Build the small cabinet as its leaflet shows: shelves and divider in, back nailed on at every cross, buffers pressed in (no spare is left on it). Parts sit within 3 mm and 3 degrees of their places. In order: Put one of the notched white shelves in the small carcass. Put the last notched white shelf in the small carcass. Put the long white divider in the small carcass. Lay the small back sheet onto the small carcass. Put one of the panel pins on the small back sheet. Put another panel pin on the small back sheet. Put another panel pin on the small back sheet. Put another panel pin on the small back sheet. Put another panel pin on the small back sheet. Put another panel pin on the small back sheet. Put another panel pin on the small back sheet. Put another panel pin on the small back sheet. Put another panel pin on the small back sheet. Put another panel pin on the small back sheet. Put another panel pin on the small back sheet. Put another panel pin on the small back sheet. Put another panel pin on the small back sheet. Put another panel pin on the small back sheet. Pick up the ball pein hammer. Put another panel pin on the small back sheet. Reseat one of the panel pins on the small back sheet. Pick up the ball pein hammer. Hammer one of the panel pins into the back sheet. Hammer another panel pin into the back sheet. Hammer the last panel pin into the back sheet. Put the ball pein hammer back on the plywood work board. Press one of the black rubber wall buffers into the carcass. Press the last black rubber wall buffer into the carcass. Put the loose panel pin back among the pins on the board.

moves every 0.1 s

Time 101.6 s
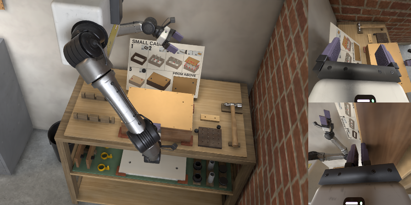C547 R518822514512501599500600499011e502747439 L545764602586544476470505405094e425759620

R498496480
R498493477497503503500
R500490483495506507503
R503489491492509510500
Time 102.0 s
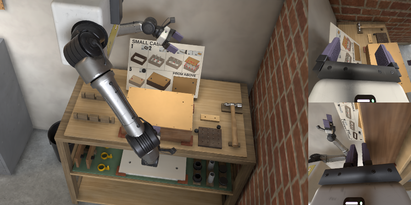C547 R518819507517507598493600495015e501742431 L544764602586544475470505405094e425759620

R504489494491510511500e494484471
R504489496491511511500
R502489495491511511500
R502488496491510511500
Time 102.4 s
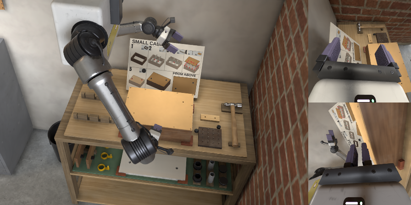C547 R519815505530523593476596484014e498736420 L544764602586544475470505405094e425759620

R503489496490510511503
R504492500490510511500
R503496504491510511504
R503499507492509510500
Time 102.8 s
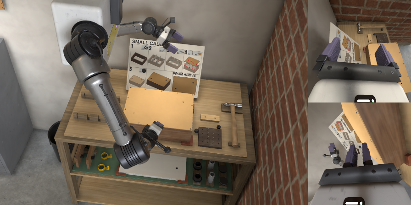C547 R520812505537540584459588476018e492733413 L545764602586544475470505405094e425759620

R503501507493509509500
R502500507494508508500
R501499506495506507500e485509500
R502499506496505506500e506499503
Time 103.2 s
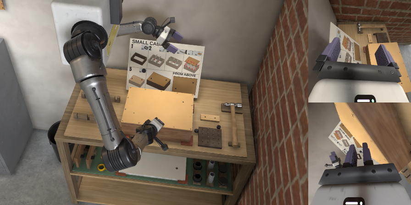C547 R521812508540551576447581474018e482738411 L544764602586544476470505405094e425759620

R504499506496505505500
R502501506495505506505
R502501507493507508500
R503501508491509510503
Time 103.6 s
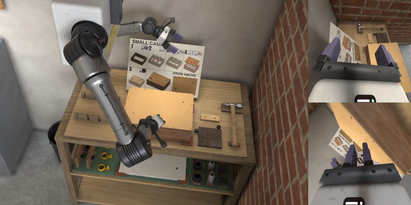C547 R522812511541558570438574474018e494734415 L544764602586544476470505405094e425759620

R504501509490511511500
R503502509490511512500
R503501509490511512500
R503500510490510512500
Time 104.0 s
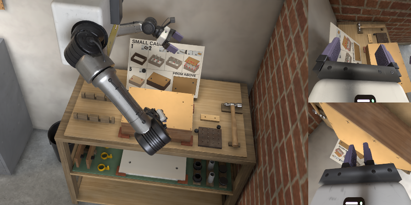C547 R524812515539575553422558476021e510728424 L544764602586544476470506405094e425759620

R503500509490510511500e523492524
R502501509490510512504e517497522
R501501510490511512500
R502500510491511512500
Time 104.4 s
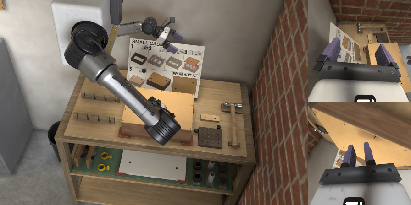C547 R525812519532587537411541481025e518726433 L544764602586544476470505405094e425760620

R503499510491511511500
R502499509490510511500
R502499510490510511500
R502499510490510512503
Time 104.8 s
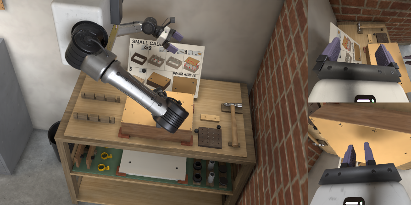C547 R526812523522595520403524491028e525722444 L545764602586544476470506405094e425760620

R502499510491511512500
R502499510491511511500
R501499509490511511500
R501498509491510511500
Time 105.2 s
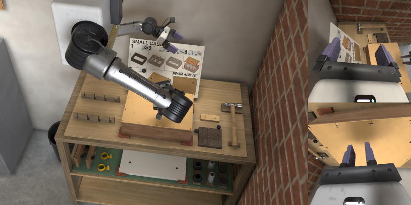C547 R526811527508600505400508504028e529721454 L544764602586544476470506405094e425760620

R501498508493508509500e506496520
R501499506495505507505
R500500503497503504500
hold
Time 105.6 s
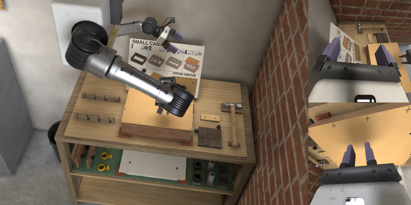C547 R527811529499600499401500511028e531720461 L545764602586544476470506405094e425760620

hold
R500500500500500500505
R500500500500500500497
hold
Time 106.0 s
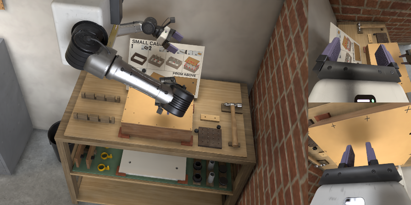C547 R527811529499600499401500511030e531720461 L545764602586544476470505405094e425760620

hold
hold
B503500500
B513500500
B527501500
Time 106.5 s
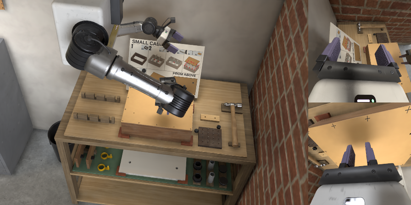C547 R527811529499600499401499511030e533720460 L545764602586544476470505405094e427760620

B541501500
B552500500
B560500500
B565501500
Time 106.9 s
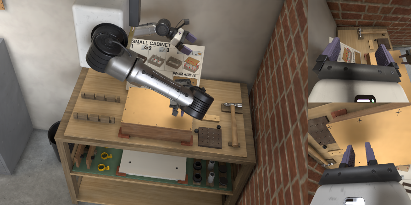C547 R548811526499600498401500511030e552720458 L565764600586544475470505405094e446760618

B565501500
B562501500
B555501500
B545501500
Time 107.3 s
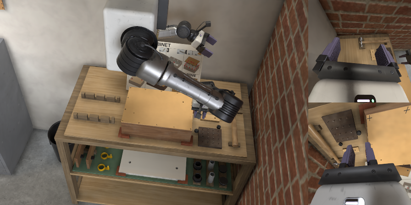C547 R574811524500600499401500511030e578720456 L591763597586544476470506405094e472760615

B532500500
B517500500
hold
hold
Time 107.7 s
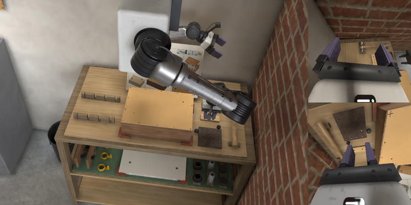C547 R583811523499600499401500511030e587720455 L600764596586544476470505405094e481760614

hold
hold
hold
hold
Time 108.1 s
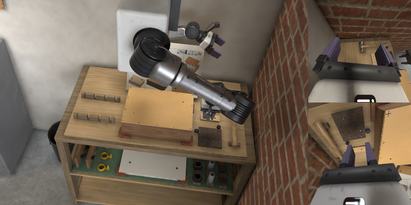C547 R582811523499600499401500511030e586720455 L600764596586544476470506405094e480760614

hold
R500507504500500500503
R500515508500500500496
R499524514
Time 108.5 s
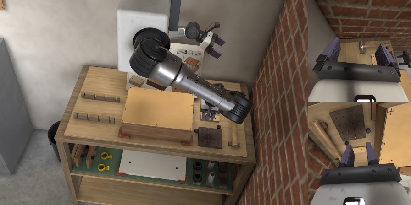C547 R582815525499600499401499511033e585722457 L600764596586544476470506405094e480760614

R500529517500500500491
R501532518
R501532518501500499489
R501533515
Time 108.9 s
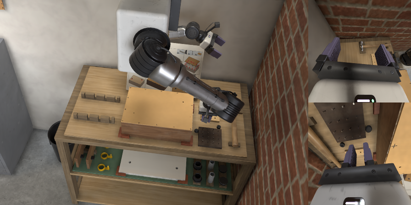C547 R582828532500600499401500511022e581731466 L600764596586544476470506405094e480760614

R501533511
R501527507
R500519505e486517508
R500510502
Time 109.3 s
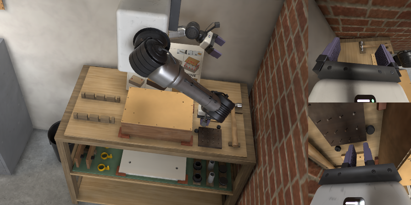C547 R583838535500600499401500511022e575739472 L600764596586544476470506405094e480760614

R500504500500500500503
hold
hold
hold
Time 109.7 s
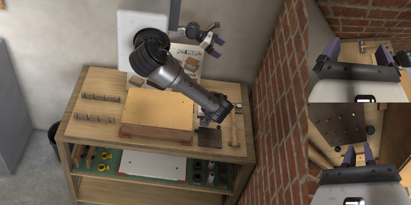C547 R583839535500600499401500511025e574740472 L600764596586544476470506405094e480760614

R500500500500500500495
hold
hold
R500500500500500500505
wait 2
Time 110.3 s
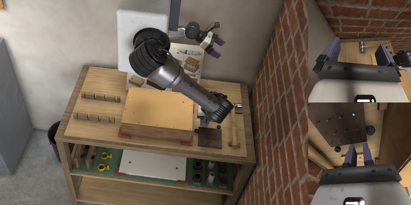C547 R583839535500600499401500511020e574740472 L600764596586544476470506405094e480760614

R499503500
R499506500500500500496
R498510500
R499513500500500500494
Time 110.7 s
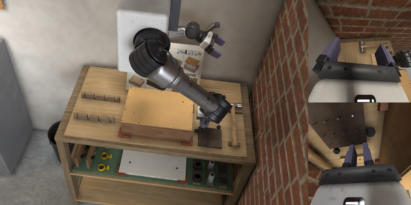C547 R582842535500600499401500511019e573741473 L600764596586544476470506405094e480760614

R499514500500500500504
R500513500500500500507
R500511500
R500508500
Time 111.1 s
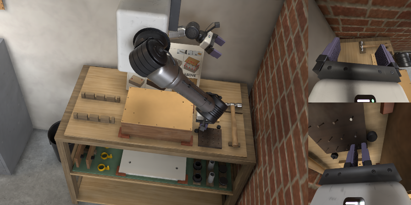C547 R582847535500600499401500511014e569745476 L600764596586544476470506405094e480760614

R500504500
hold
hold
R500500500
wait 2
R500500500500500500497
hold
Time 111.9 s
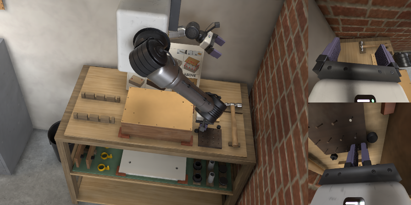C547 R582847535500600499401500511012e569745477 L600764596586544476470505405094e480760614

hold
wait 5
R500500500500500500503
R500500500500500500503
R500500500500500500503
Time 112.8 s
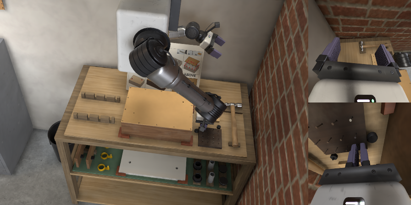C547 R582847535500600499401500511011e569745477 L600764596586544476470505405094e480760614

R500500500500500500503
R500500500500500500496
hold
hold
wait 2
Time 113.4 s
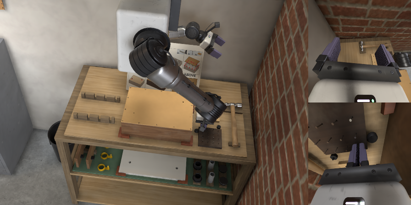C547 R582847535500600499401500511005e569745477 L600764596586544476470505405094e480760614

hold
R500500500500500500495
hold
hold
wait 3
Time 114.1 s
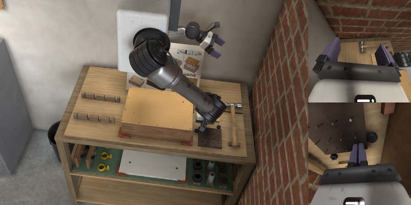C547 R582847535500600499401500511002e569745477 L600764596586544476470505405094e480760614

R500493500
R500485500
R500476498
R500471496
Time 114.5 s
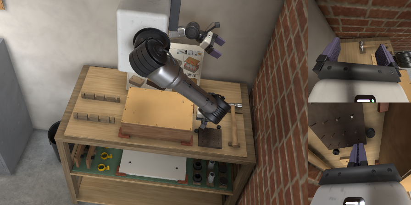C547 R582840535500600499401500511002e572742473 L600764596586544476470506405094e480760614

R499469493
R498468492e516480481
R497469492
R497470491
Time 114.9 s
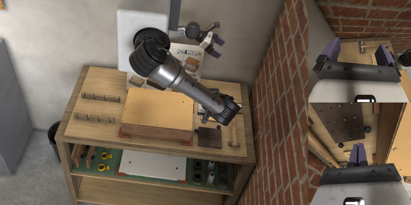C547 R581827531500600499401500511002e578735465 L600764596586544475470506405094e480759614

R493474488
R489478484
R485481480
R482483479e504489477
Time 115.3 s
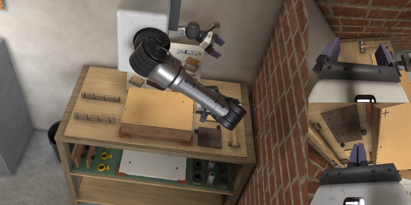C547 R577819526500600499401500511002e581730456 L600764596586544475470505405094e480759614

R481484479
R481486480
R477495483
R474504488
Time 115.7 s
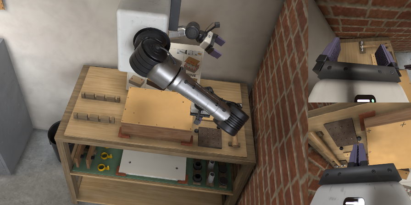C547 R568814517500600499401500511002e581727447 L600764596586544475470505405094e480759614

R476508493
R483506495
R491503497
hold
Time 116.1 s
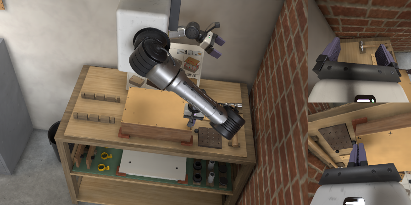C547 R561816515500600499401500511002e578730445 L600764596586544476470505405094e480760614

hold
hold
R500501500
hold
R500502500
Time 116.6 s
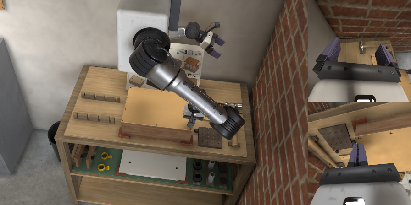C547 R561816515500600499401500511002e578731445 L600764596586544476470505405094e480760614

R499503500
R499504500
R498503499
R499503499
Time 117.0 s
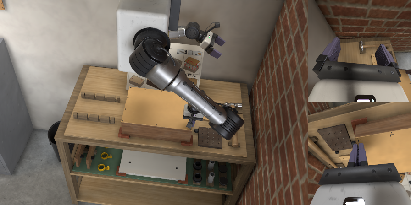C547 R561818515500600499401500511002e577731446 L600764596586544476470506405094e480760614

R499504499
R499504500
R499503500
R500503500
